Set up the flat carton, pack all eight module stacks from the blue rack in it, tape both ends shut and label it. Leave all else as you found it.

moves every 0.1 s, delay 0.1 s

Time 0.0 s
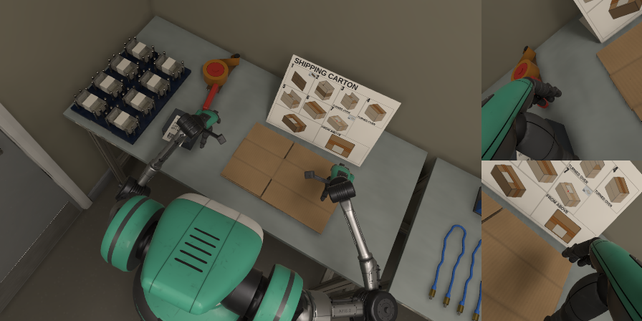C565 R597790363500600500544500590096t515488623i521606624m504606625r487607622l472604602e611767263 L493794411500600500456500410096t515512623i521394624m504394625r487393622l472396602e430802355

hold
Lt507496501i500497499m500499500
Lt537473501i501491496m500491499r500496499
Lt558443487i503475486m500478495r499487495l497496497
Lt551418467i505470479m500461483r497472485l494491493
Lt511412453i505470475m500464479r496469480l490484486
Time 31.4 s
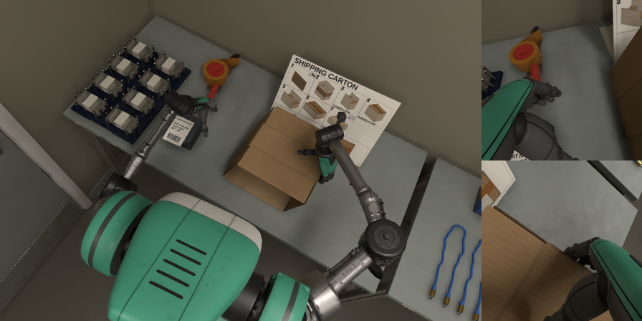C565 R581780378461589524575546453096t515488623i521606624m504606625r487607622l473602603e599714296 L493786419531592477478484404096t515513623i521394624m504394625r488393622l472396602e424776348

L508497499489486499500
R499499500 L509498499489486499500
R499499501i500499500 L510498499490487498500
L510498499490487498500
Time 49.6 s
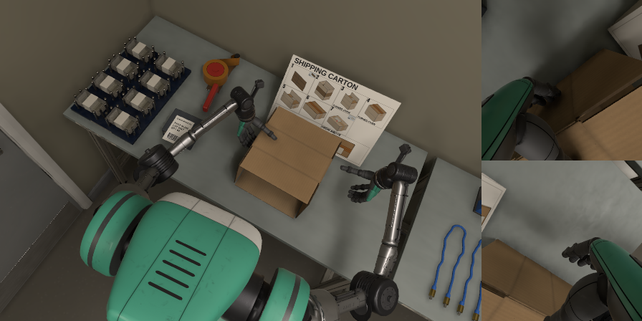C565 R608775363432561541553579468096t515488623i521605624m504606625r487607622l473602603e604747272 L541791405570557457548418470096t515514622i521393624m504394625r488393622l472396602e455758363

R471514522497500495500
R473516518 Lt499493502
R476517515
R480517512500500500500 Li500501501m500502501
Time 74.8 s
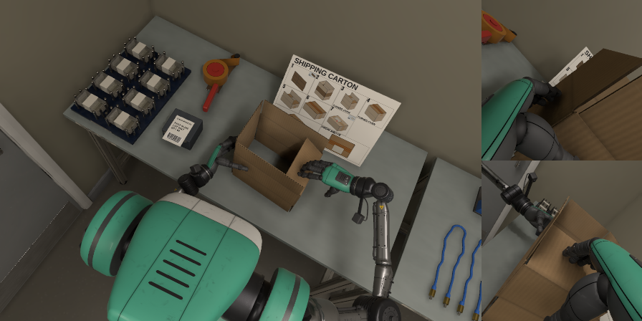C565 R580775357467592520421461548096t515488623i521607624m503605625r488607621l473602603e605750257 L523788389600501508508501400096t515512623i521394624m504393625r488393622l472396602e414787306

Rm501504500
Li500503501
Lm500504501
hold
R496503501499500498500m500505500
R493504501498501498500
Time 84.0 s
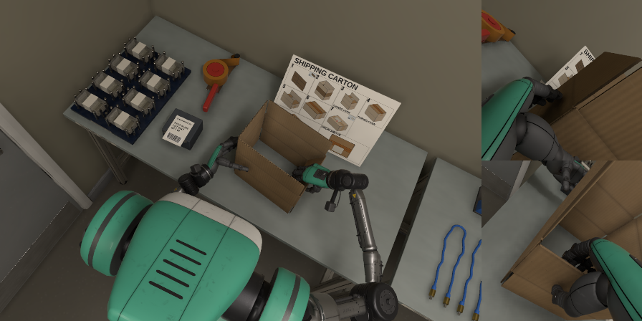C565 R577792359500600500418500558035t516540621i521589626m504591625r488591621l472592608e604750265 L523788389600501508507501400096t515512623i521399626m504394625r488393622l472396602e414787306

Rt501512495i500489499m500496499r500496500
Rt501513495i500489499m500496499r500496500 Li500495498
Rt501513496i500489499m500496500r500496500l500498501 Li501495498
Rt501513496i500489499m500496500r500496500
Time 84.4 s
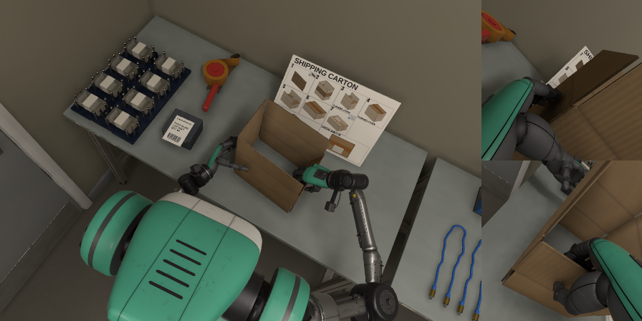C565 R577792359500600500418500558025t516544620i521583626m504586625r488585621l472591609e604750265 L523788389600501508508501400096t515512623i521396625m504394625r488393622l472396602e414787306

Rt501514495i500488498m500495500r500496500
Rt501514494i499487497m500494499r500496500
Rt501514494i499488497m500495499r500496500 Lm501502500
Rt500514494i500489498m500496499r500496500
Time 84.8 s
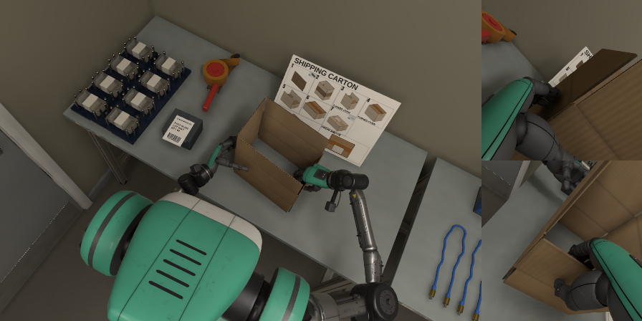C565 R577792359500600500418500558012t516550620i521574624m504579624r488580621l473588610e604750265 L523788389600501508508501400096t515512623i521393624m504392625r488393622l472396602e414787306

Rm500497500r500496500
Rt501513495i500491499m500497500r500496500 L501499498m500504501
Rt501514494i500490498r500496500 L493498496i500500499
Rm500497500 L484496495
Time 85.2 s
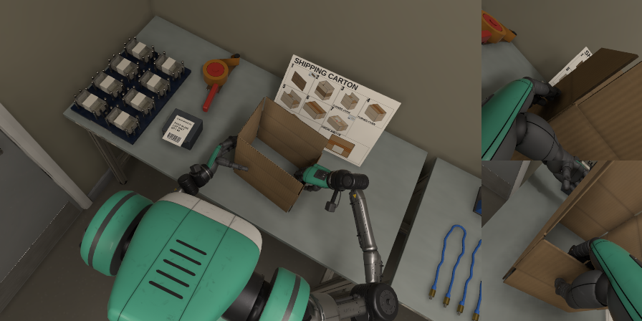C565 R577792359500600500418500558008t516551621i521572625m504575624r488576621l473588610e604750265 L523788389600501508508501400096t515512623i521393624m504392625r488393622l472396602e414787306

Rt501516493i500488497m500496499r500496499 L478493497502502503500i500500499m500504501
Ri499488497m500495499 L478491502504503506500m500501500
Rt501516494i499487497 L484490506506504509500i500498499m500499500
L492490507508505512500m500498500
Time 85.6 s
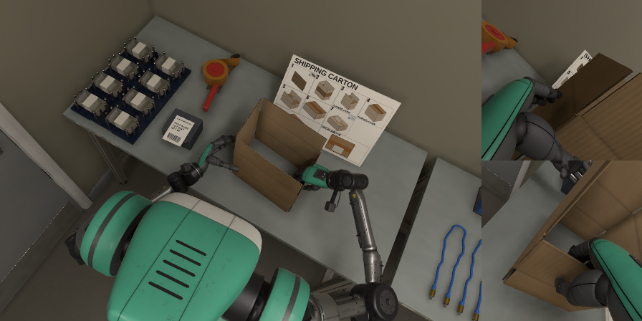C565 R577792359500600500418500558007t515552621i521573625m504575624r488576621l473588610e604750266 L514785388600507506505505400096t515512623i521397625m504396626r488393622l472396602e404783307

L497490507509506514500
Rm500495499 L498490508510506514500
L498491508510506514500e480466543
Rt501515493 L500491508509507513500
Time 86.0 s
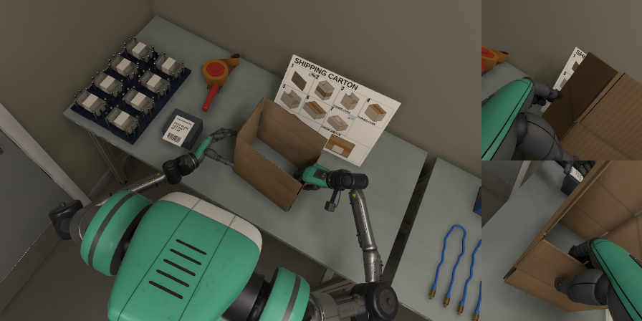C565 R577792360500600500418500558007t515552622i521573625m504575625r488576621l473588610e604750266 L513782391597525500495518402096t515512623i521398625m504394626r488393622l472396602e393773323

L500492508509507513500
L500493509509507513500
Rt501514494 L501493509509508513500
L501493510509509512500
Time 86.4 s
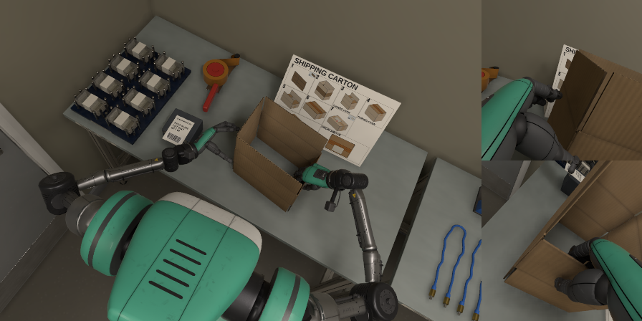C565 R577792360500600500418500558007t515552622i521573625m504575625r488576621l473588610e604750266 L513780394591541495483527405096t515512623i521398625m504394626r488393622l472396602e388758339

L500494511510510512500
Rm500493498r500497500 L499495511510510511500
Rt501511496i500489498m500495499r500498500l500502499 L499494511510510510500
Rt501509497i500492499m500496499 L499494510510511510500
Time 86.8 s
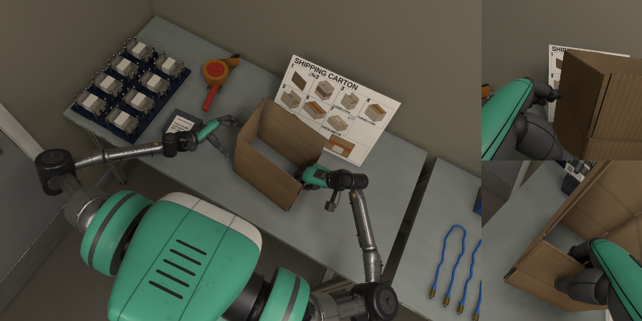C565 R577792360500600500418500558007t515552623i521573625m504575625r488575621l473588610e604750266 L513778398582557491465536413096t515512623i521398625m504394626r488393622l472396602e388744350

Rt501507497i500493499m500497499 L499494510510512509500
Rt500506497i500495499m500498499 L498495511510512508500
Rt500505498i500496499 L498495511510512508500
Rt500504499 L498495510510512508500
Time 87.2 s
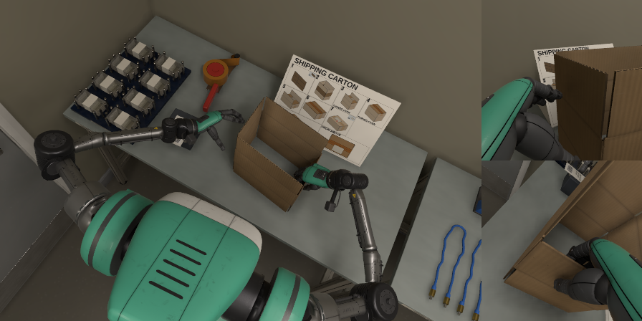C565 R577792360500600500418500558008t515550623i521572625m504574624r488575622l473586610e604750266 L512777403571569487445542428096t515512623i521398625m504394626r488393622l472396602e391731357

Ri500497500m500499500 L497495510510513506500
L497495509510514505500
L498495509510514505500
Rm500498500 L498494509509513505500
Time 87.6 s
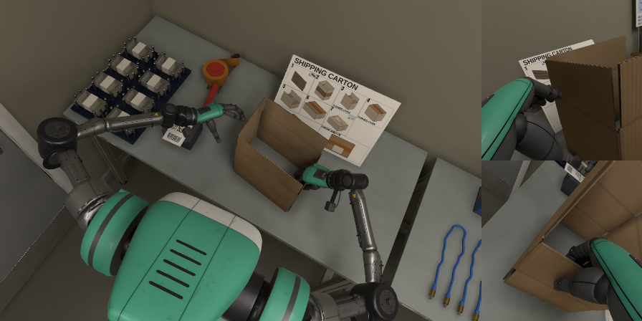C565 R577792360500600500418500558009t515550624i521572625m504574625r488575622l473586610e604750266 L510775407562577485429546446096t515512623i521398625m504394626r488393622l472396602e395722362

Rt500503499 L497495508509514504500
Ri500498499m500499500l499504499 L497495508509514503500
Rt500502499 L497495508509515502500
Ri500499500 L497495507509515502500
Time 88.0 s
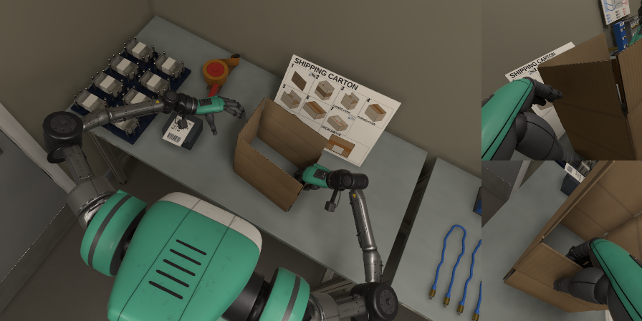C565 R577792360500600500418500558009t515549624i521572625m504574625r488575622l473588610e604750266 L509773410555582484418548468096t515512623i521398625m504394626r488393622l472396602e399719365

L497495506509515502500
Rt501503499i500498500 L498495505509515502500
L499495504509515501500
L500496504508515501500
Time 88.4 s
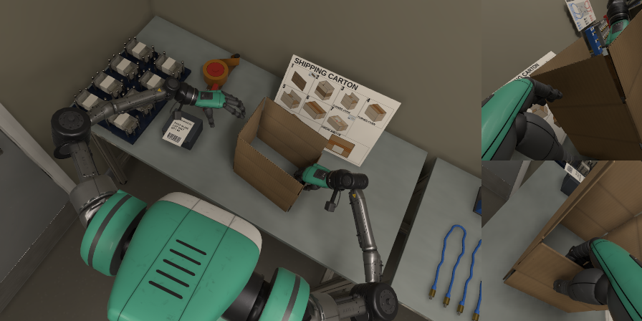C565 R577792360500600500418500558009t515549624i521573625m504574625r488575622l472590609e604750265 L507772413549586483413548493096t515512623i521398625m504394626r488393622l472396602e404719368

Rt500502499i500499500 L501496503508515502500
L501496502507516502500
L501496502507516502500
L501497501507516502500
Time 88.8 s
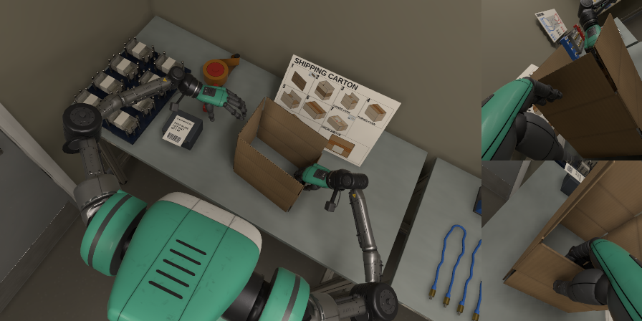C565 R577792360500600500418500558010t515548624i521573625m504574625r488575622l472590609e604750265 L507770414543588483413546518096t515512623i521398625m504394626r488393622l472396602e410718371

L502497501506513501500
L501498500504510501500
L500499500502506501500
hold
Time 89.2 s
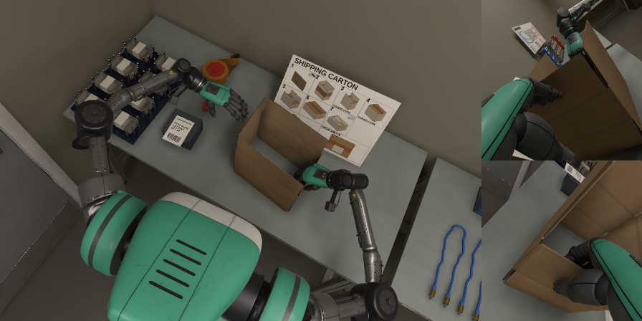C565 R577792360500600500418500558010t515548624i521573625m504574625r488575622l472590609e604750266 L508769414539590482417543536096t515512623i521398625m504394626r488393622l472396602e417718374

hold
L505499498501500500500
L510499495501501500500
L515500492500502500500
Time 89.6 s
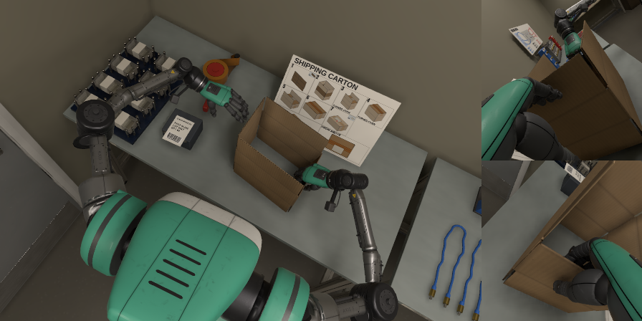C565 R577792360500600500418500558010t515548624i521573625m504574625r488575622l472590609e604750265 L509769414538591483418542538096t515512623i521398625m504394626r488393622l472396602e418718374

L517501490500503500500
L516502489
L515503487
L515507487500500501500i500495498m500498499
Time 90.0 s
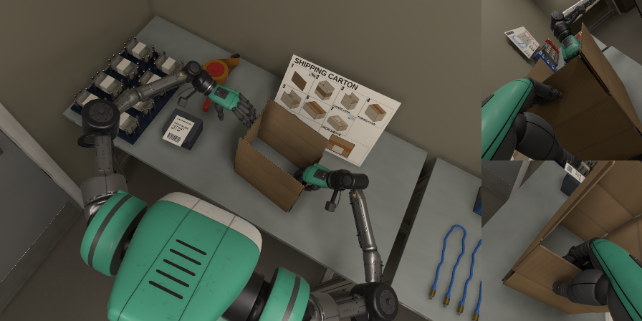C565 R577792359500600500418500558012t515546624i521573625m504574625r488574621l472590609e604750265 L514769411538591482419542540096t515512623i521399626m504395626r488393622l472396602e422718375

L515510486501500502500i500493498m500497499
L515514486501500504500i501492497
L513515487502501505500m501497500
L509515489503501505500
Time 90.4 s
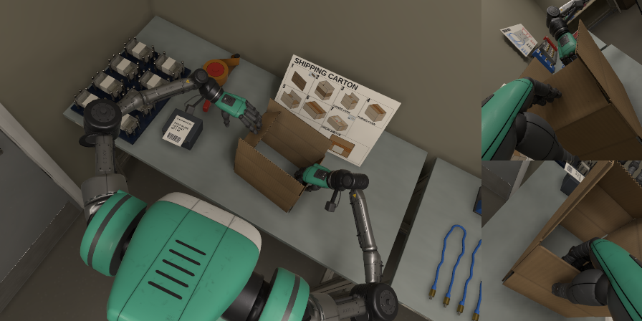C565 R577791359500600500418500558015t515543625i521573625m504574625r488574621l472590609e604750265 L521773405536592482417540540096t515512623i521395625m503394625r488393622l472396602e423718375

L505512493503501505500i500498499
L502508496
L501505498i500498500m502499501
hold
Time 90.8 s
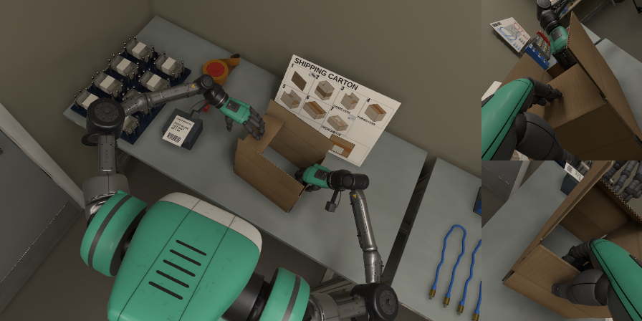C565 R577791359500600500418500558015t515543625i521573626m504574625r488574621l472590609e604750265 L522776403532594485416535541096t515512623i521397625m503393625r488393622l472396602e424718376

hold
Lm502500501
L502504497500501502500
L506505496501503504500
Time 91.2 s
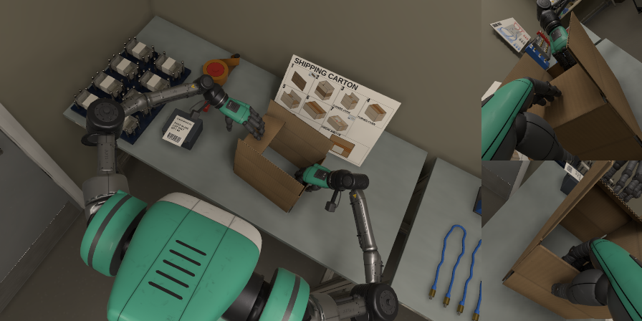C565 R577791359500600500418500558015t515543625i521573626m504574625r488574621l472590609e604750265 L522776403532594485416535541096t515512623i521394624m504393625r488393622l472396602e424718376

L508508495503505507500m502500500
L508511494505506511500
L506515495507505513500
Rm500501500 L502517498508502514500
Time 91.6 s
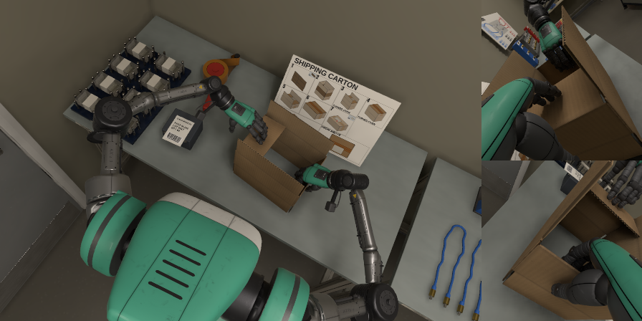C565 R577791359500600500418500558016t515543625i521573626m504574625r488574621l472590609e604750265 L524778402524596487416528547096t515512623i521394624m505393625r488393622l472396602e429716376

L499515501507501513500
L497511502506500511500m500501501
Rt501508498 L498507502504500507500
Rt501509497m500499500 L498504501502500504500m499502501
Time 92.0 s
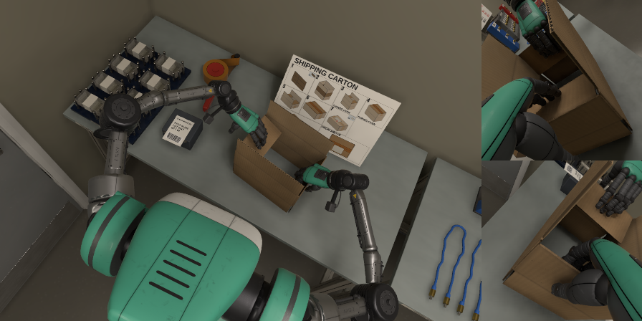C565 R577791359500600500418500558016t515543625i521573626m504575625r488574621l472590609e604750265 L524784402507600496414508550096t515512623i521394624m505392625r488393622l472396602e435712377

hold
Rt501509497
Lm499502500
L499503501502501502500
L498505503503502505500
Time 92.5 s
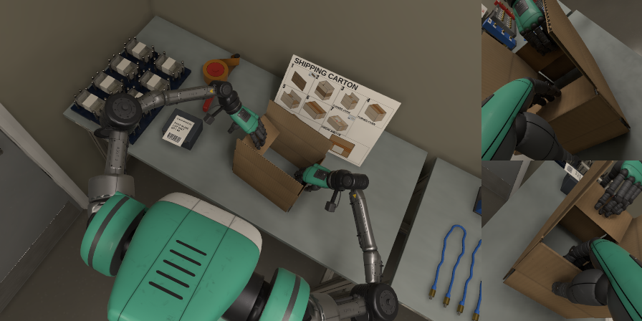C565 R577792359500600500418500558014t515545625i521574626m504574625r488574621l472590609e604750265 L524785402505600497414506550096t515512623i521394624m504393625r488393622l472396602e436712377

L496506505505502508500
L494507507506502511500m500502501
L492508508507502512500
Rt500506499 L490507508508501513500
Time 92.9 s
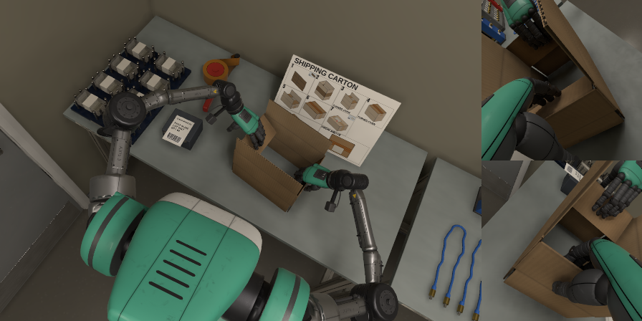C565 R577792359500600500418500558013t516546625i521574626m504574625r488574621l472590609e604750265 L522786404496600503415495553096t515512623i521394624m504393625r488393622l472396602e439709377

L490505507507500511500
L492503506505500508500
L494502504503500505500
hold
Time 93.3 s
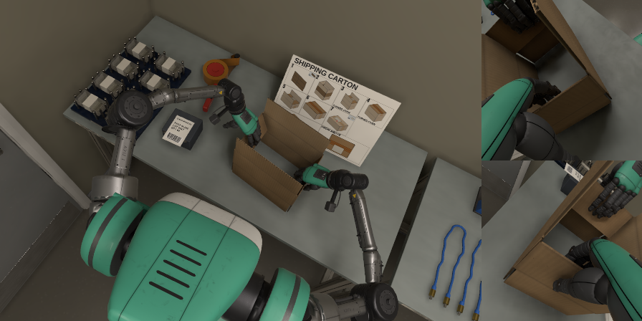C565 R577792359500600500418500558011t515548624i521574626m504575625r488574621l472590609e604750266 L518788407482598512417478552096t515512623i521394624m504393625r488393622l472396602e443706376

Li500502501
Lm501503501
Li500502500
Rt500501500i500499500 L500501500i500502500
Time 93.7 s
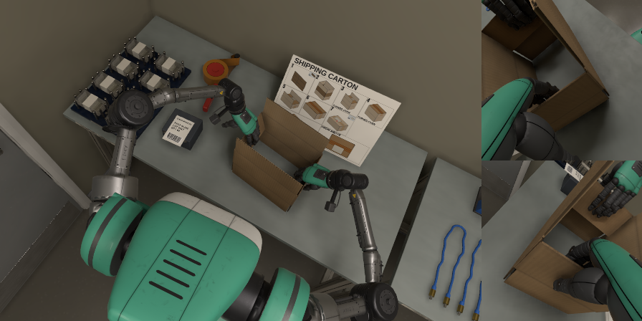C565 R577792359500600500418500558010t515549624i521574626m504575625r488574621l472590609e604750266 L518788407480597513418476552096t515512623i521393624m504393625r488393622l472396602e443705376

R502499498t500499500i500500501m500499500r500499500 L502500499499500499500i500502500m500503500
R504499497i500501500m500501500r500501500l500501500 L504499497498500498500i500504502
R505499496t500498501i500502500m500502500r500502500l500502499 L505498496497500496500i500506502
R505499496t500497500i500502499m500503500r500503500l500503499 L506497495497500495500i499507502
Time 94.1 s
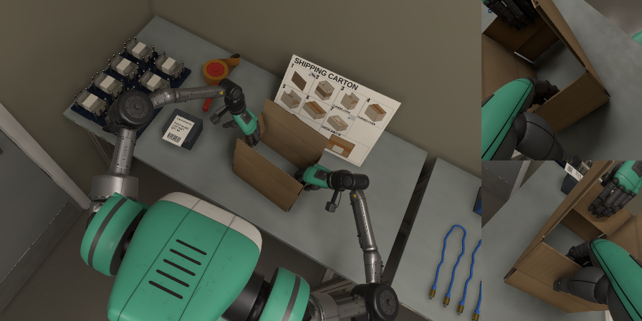C565 R577792359500600500418500558011t515549624i521574626m504575625r488575622l472590609e604750265 L519788407482598512418478552096t515512623i521395624m504394625r488393622l472396602e443706376

R504499497t500497500i500503500m500503500r500503500l500504499 L507497495497500495500i499505501m500501500
R503498497t500488500i500508500m500508500r500508500l500507497 L507496495497500495500i500504501m500498500
R503496498t500476499i500514499m500514499r500511500l500508497 L507494495496500494500i500504501
R503493498t501471499i500520498m500521499r500516500l499512494 L507492494496500493500i500497500
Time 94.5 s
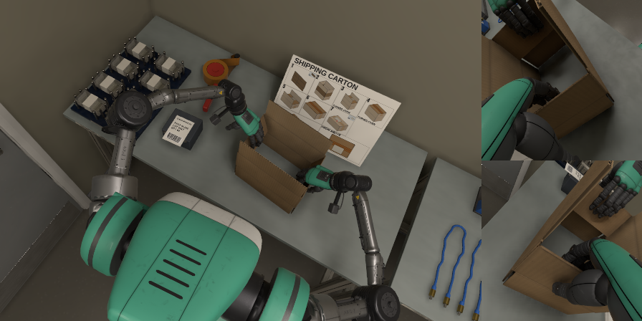C565 R579791358500600500418500558022t515544625i521580626m504581625r488581622l473593608e605749264 L522787404488599507416486553096t515512623i521400626m504396625r488393622l472396602e442707376

R503490499t500470499i499519498m501521498r500520499 L506491495496500494500i500495499
R501487500t500474500i499522495m501518499r500520498 L505490496496500494500
R500485501t499478500i500511498m500507500r500515498 L503488498496500493500i500497499
R498482501t500485501i500504500r500506500 L501486498496500493500
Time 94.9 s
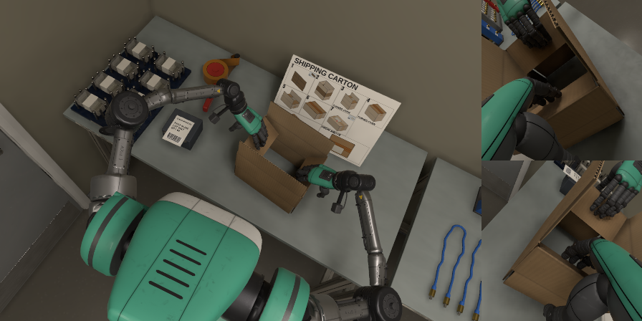C565 R580787357500600500418500558081t515509624i521605623m504606624r487604621l472604602e605748263 L525784402497600502416497554096t515512623i521395625m504394625r488393622l472396602e440709377

R496480502t500486499i500496503m500497502r500499501 L500485499496500494500
R496478502r500496501 L499484500496500494500
R497476501m500499501 L497482502496500493500
R499477500t500498499 L496483503496499494500
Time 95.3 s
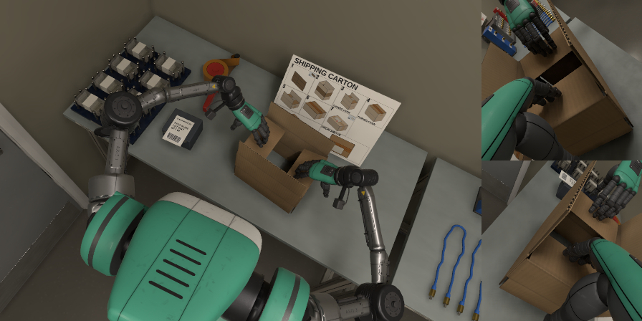C565 R579779358500600500418500558096t515490624i521607624m504607625r487609621l472605602e606746265 L525778402507600496416508554096t515512623i521395624m504394625r488393622l472396602e436710377

R499481500 L495486503496500495500
R500488500 L496491502497500497500
L498496501499500498500
R500499500 L499500500
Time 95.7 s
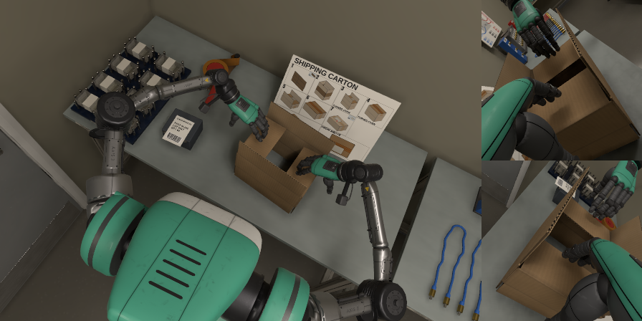C565 R579772358500600500418500558096t515488623i521605625m504607626r487607621l472605602e607743266 L524772403514599491417517553096t515512623i521395624m504394625r488393622l472396602e432710376

hold
hold
hold
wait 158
R500489500501500499500 L501490500502501501500
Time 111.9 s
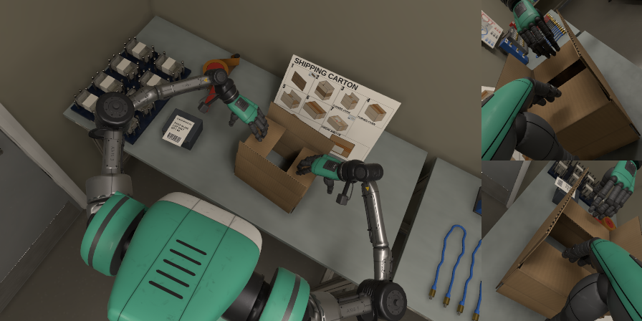C565 R579771358500600500418500558096t515488623i521605625m504607626r487607621l472605602e607743266 L524772403515598491417517553096t515512623i521395624m504394625r488393622l472396602e432710376

R499478499502501498500 L503480499504502503500
R497468498503501497500 L506469498507502504500
R493464497504501497500 L510464498509503504500
R487464496505501497500 L516463499511504504500
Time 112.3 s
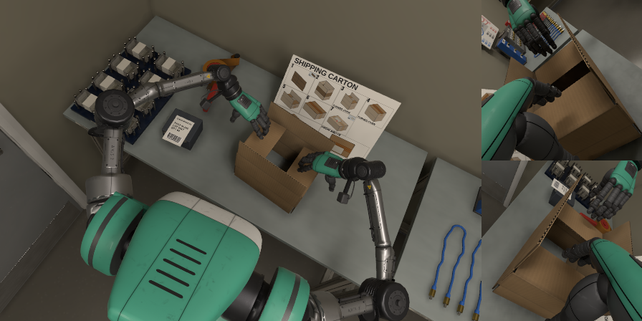C565 R578764358502600502419500558096t515488623i521605625m504607626r487607621l472605602e607741267 L525765403511599496417512555096t515512623i521395624m504394625r488393622l472396602e433706376

R482469494506501496500 L522468501511503503500
R479479491505501496500 L530477504509502501500
R477486490504500497500 L536485506506501499500
R476492489503500498500 L539490507504500498500
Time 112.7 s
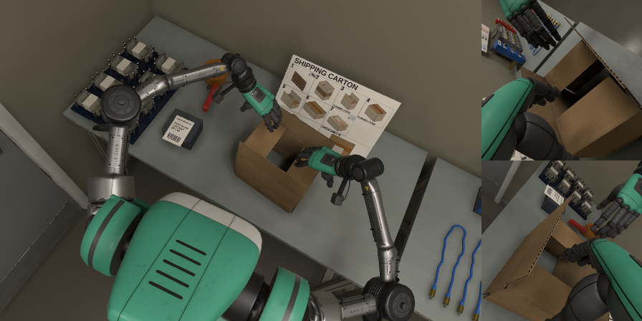C565 R573752356507599509420500559096t515488623i521605625m504607626r487607621l472605602e609737266 L531753403508599509419501559096t515512623i521395624m504394625r488393622l472396602e441698374

R477494488503500499500 L539491507503500497500
R477495487503500499500 L539492508503500497500
R476495486503500498500 L538494510504500497500
R475495485503500498500 L538495511505500497500
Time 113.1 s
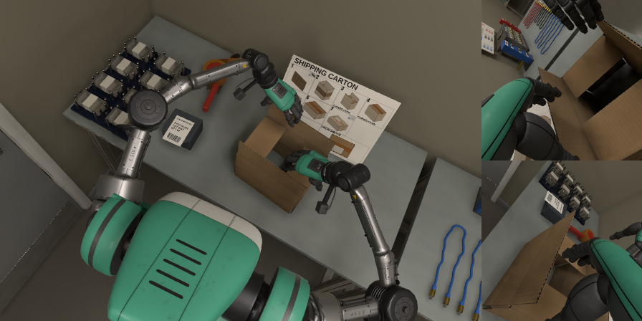C565 R562748351511598515420500560096t515488623i521605625m504607626r487607621l472605602e609736264 L549748407511598514420500560096t515512623i521395624m504394625r488393622l472396602e457699372

R476497484503500497500 L536497511505500497500
R482506484504500497500 L525503510504500497500
R489516485504500497500 L513510508503500497500
R493523488503499498500 L504515506
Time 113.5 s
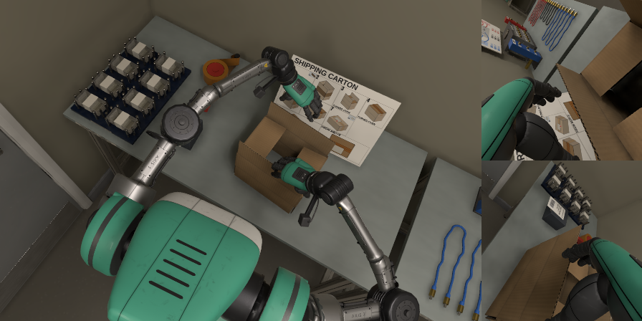C565 R554747346514597519420500560096t515488623i521605625m504607626r487607621l472605602e610736261 L563747411514597519420500560096t515512623i521395624m504394625r488393622l472396602e476705366

R495525492502499499500 L502517503502500499500
R498527496502500499500 L501518502
R499528497502500499500 L501519502
R499523498 L500515501
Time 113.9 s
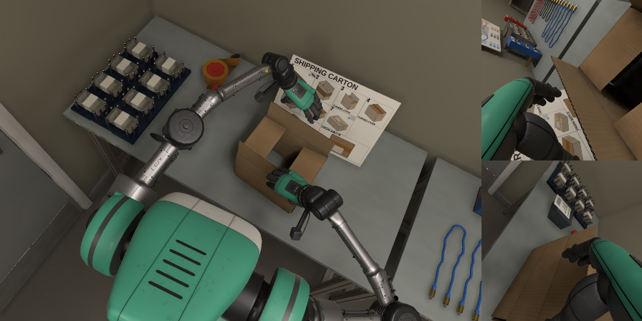C565 R551758342517596523420500560096t515488623i521605625m504607626r487607621l472605602e610736253 L565754413516596522420500560096t515512623i521395624m504394625r488393622l472396602e477709366

R499516498501500499500 L500510500
R499508499 L500506500
hold
R500500500
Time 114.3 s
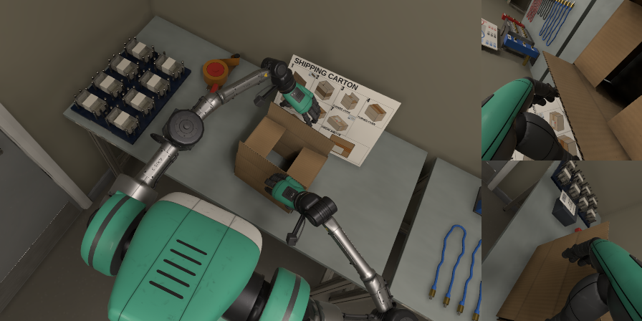C565 R551765341518595525420500560096t515488623i521605625m504607626r487607621l472605602e609737250 L565759413516596522420500560096t515512623i521395624m504394625r488393622l472396602e477711366

hold
hold
L499499500
hold
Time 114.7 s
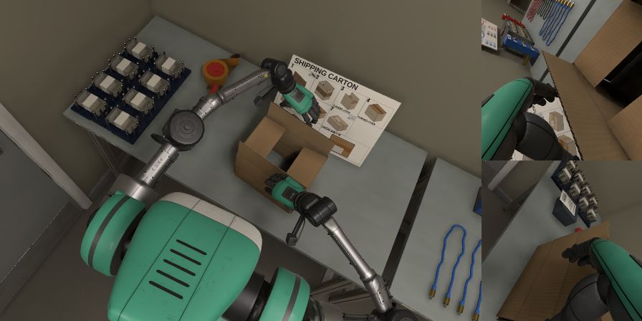C565 R551766341519595525420500560096t515488623i521605625m504607626r487607621l472605602e609737250 L565759413516596522420500560096t515512623i521395624m504394625r488393622l472396602e477711366

hold
hold
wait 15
R501499503 L498499498
R504499506 L496498495
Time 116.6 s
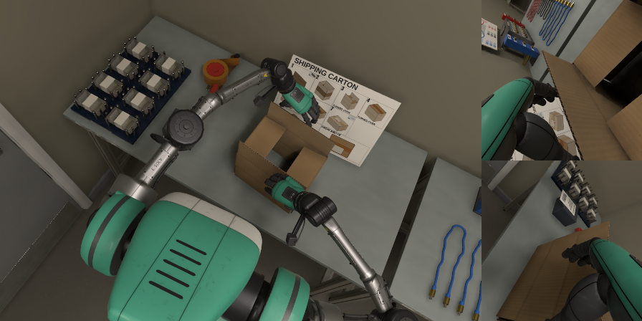C565 R551766341519595525420500560096t515488623i521605625m504607626r487607621l472605602e609737250 L565759413516596522420500560096t515512623i521395624m504394625r488393622l472396602e477711366

R506499508 L494498492
R507500510 L492499489
R508499511l501498501 L491500488
R510499512499500501500l500498501 L491501487i501499500e478488507
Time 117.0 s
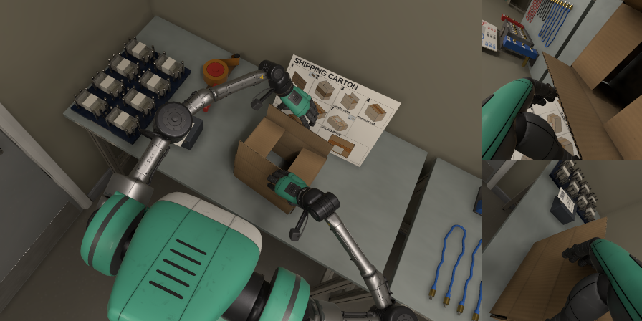C565 R554766345518595525420500559096t515488623i521605625m504607626r487607621l473605602e609739252 L562759410516596522420500560096t515512623i520395624m504394625r488393622l472396602e470707370

R511499513 L491501487
R512499514l497498502 L491502487i502499500
R512500515499501501500 L491505487i503498500
R512501515498501501500l495499501 L490506486
